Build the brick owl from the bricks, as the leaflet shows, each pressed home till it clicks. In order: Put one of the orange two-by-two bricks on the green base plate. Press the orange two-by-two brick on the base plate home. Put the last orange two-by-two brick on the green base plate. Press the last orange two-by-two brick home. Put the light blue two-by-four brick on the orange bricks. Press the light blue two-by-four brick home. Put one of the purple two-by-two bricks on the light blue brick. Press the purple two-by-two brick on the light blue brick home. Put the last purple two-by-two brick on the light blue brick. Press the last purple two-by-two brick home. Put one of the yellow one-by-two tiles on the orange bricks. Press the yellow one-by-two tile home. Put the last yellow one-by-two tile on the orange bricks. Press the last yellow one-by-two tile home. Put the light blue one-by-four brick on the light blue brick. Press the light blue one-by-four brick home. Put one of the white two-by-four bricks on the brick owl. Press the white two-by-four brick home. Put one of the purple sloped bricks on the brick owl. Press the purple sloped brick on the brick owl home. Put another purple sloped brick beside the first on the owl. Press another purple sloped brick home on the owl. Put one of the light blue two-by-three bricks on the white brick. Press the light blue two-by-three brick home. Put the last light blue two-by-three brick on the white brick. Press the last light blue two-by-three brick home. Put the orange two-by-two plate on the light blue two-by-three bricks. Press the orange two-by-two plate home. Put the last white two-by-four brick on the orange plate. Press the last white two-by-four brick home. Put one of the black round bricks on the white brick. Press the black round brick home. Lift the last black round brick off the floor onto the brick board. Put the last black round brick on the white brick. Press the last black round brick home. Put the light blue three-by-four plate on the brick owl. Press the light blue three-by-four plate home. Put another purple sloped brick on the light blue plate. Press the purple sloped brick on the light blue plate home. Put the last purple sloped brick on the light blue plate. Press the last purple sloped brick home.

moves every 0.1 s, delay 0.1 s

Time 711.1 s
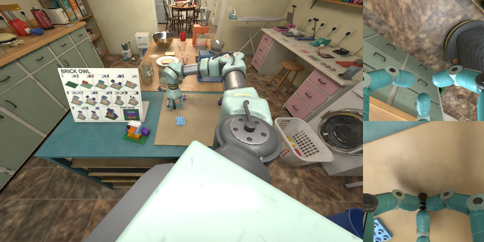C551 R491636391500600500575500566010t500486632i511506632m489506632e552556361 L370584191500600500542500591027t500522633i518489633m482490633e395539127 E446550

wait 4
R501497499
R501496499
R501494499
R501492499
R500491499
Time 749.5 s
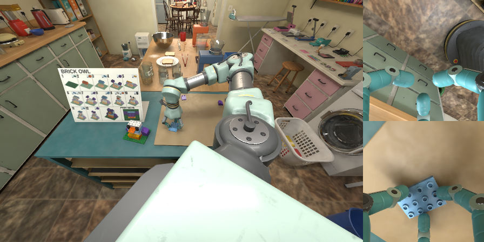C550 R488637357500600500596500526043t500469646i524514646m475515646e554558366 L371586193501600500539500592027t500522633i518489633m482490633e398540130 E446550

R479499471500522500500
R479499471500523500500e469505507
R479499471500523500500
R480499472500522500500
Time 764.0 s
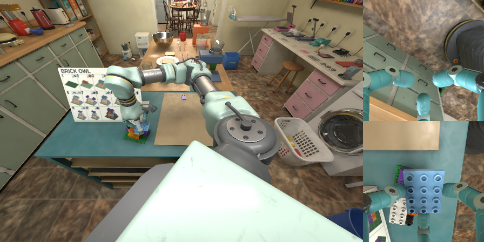C551 R449612335499600500442499418047t500466646i530518647m479513647e513562361 L370584191501600500542500591027t500522633i518489633m482490633e395539127 E446550

R468504525501515502500
R477509518501511502500
R486513511
R493511505
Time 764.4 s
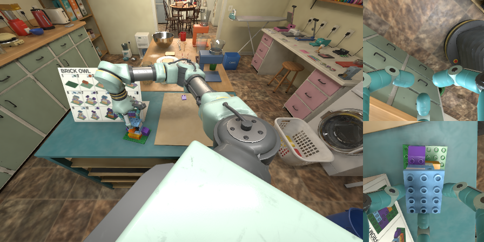C551 R439614343498600500430499428047t500466646i530518647m479513647e508564360 L370584191501600500542500591027t500522633i518489633m482490633e395539127 E446550

hold
hold
hold
hold
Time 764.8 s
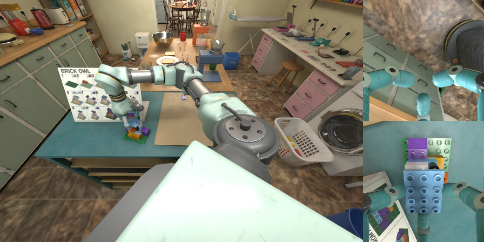C551 R437616343497600501429498429047t500466646i530518647m479513647e507565360 L370584191501600500542500591027t500522633i518489633m482490633e395539127 E446550

R502501501
R503503501499500501500
R503504502
R502503501
R502502500
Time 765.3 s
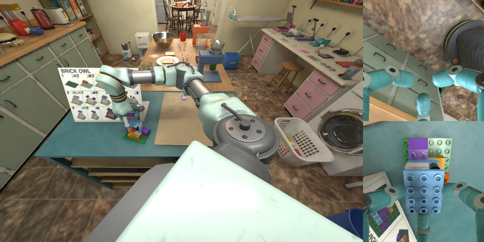C551 R438617344497600500429497430047t500466646i530518647m479513647e508566360 L370584191501600500542500591027t500522633i518489633m482490633e395539127 E446550

hold
R502501500
R501500500
hold
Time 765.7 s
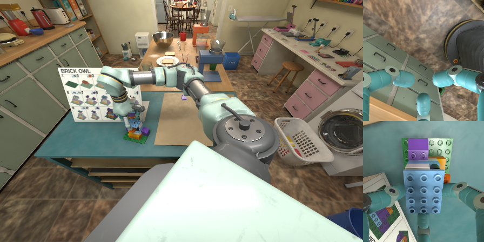C551 R438618344496600500429497429047t500466646i530518647m479513647e508566360 L370584191501600500542500591027t500522633i518489633m482490633e395539127 E446550

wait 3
R502500499
R502501499
R502502499500499499500
hold
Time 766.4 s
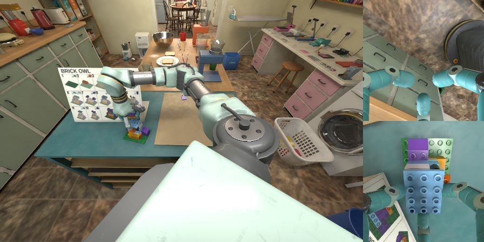C551 R438618344496600500429497429047t500466646i530518647m479513647e508567360 L370584191501600500542500591027t500522633i518489633m482490633e395539127 E446550

R501501500
R501501500500500500500
hold
hold
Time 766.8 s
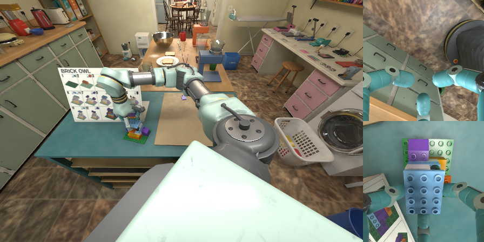C551 R438619344497600500430498429047t500466646i530518646m479512647e508567360 L370584191501600500542500591027t500522633i518489633m482490633e395539127 E446550

hold
hold
Rt500500501
R501499500
Rt500501501
Rt500503500
Rt500504499
Rt500505498
R502499500
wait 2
Rt500490500i508504500m491505500
